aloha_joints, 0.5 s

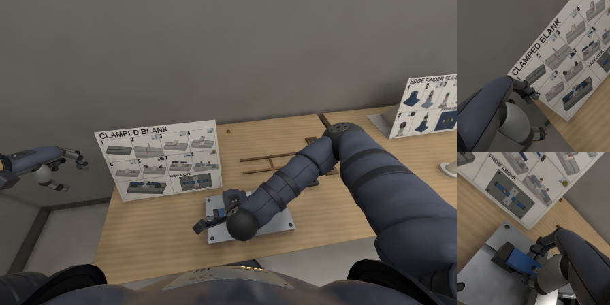R joints 73 13 -122 129 24 -94 118, 310 -9 84, -3 -5 -100, 98 17 -4, 25, tips 16 23 125, 24 63 125, 6 63 126, -10 43 56, -22 42 51. L joints 100 116 -99 132 83 -56 7, 350 430 272, 0 0 -100, -98 18 0, 49, tips 15 -15 124, 24 -78 125, 6 -79 125, -10 -40 66, -21 -39 60. Torso joints 838. Base. Camera 123 0 680, 59 -1 -80, -1 -100 0
[1.740, 2.021, -1.726, 2.299, 1.441, -0.973, 0.127, 0.51, 0.015, -0.015, 0.124, 0.024, -0.078, 0.125, 0.006, -0.079, 0.125, -0.010, -0.040, 0.066, -0.021, -0.039, 0.060, 1.277, 0.226, -2.124, 2.259, 0.421, -1.637, 2.067, 0.26, 0.016, 0.023, 0.125, 0.024, 0.063, 0.125, 0.006, 0.063, 0.126, -0.010, 0.043, 0.056, -0.022, 0.042, 0.051, 0.838, 0.000, 0.000, 0.000]

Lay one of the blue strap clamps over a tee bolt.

[1.740, 2.021, -1.725, 2.299, 1.441, -0.974, 0.127, 0.51, 0.015, -0.015, 0.124, 0.023, -0.078, 0.125, 0.006, -0.078, 0.125, -0.010, -0.041, 0.066, -0.021, -0.039, 0.060, 1.276, 0.227, -2.126, 2.258, 0.419, -1.636, 2.068, 0.47, 0.015, 0.011, 0.125, 0.023, 0.078, 0.126, 0.006, 0.079, 0.126, -0.010, 0.042, 0.058, -0.022, 0.040, 0.055, 0.837, 0.000, 0.000, 0.000]
